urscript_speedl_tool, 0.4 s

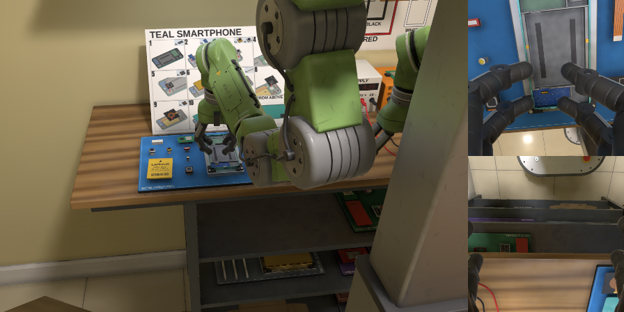R 347 553 792, 0 100 0, -98 0 -18, 126, tips 18 -74 147, 18 74 147, -18 74 147, -18 -74 147. L -33 624 958, -1 99 15, 100 1 1, 24, tips 18 21 145, 18 -20 145, -18 -20 145, -18 20 145. Camera 691, 1 56 83, 100 -2 0

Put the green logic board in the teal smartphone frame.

speedl(in_tool([-0.001, 0.000, 0.000, 0.00, 0.00, 0.00]), a=5) # right
rq_move(0) # right
set_thumb([0.000, 0.000, 0.000]) # right
set_index([0.000, 0.000, 0.000]) # right
set_middle([0.000, 0.000, 0.000]) # right
set_ring([0.000, 0.000, 0.000]) # right
speedl(in_tool([0.107, -0.070, 0.010, -0.22, 0.10, 1.27]), a=5) # left
rq_move(204) # left
set_thumb([0.000, 0.031, 0.015]) # left
set_index([0.000, -0.044, 0.021]) # left
set_middle([0.000, -0.045, 0.021]) # left
set_ring([0.000, 0.048, 0.021]) # left
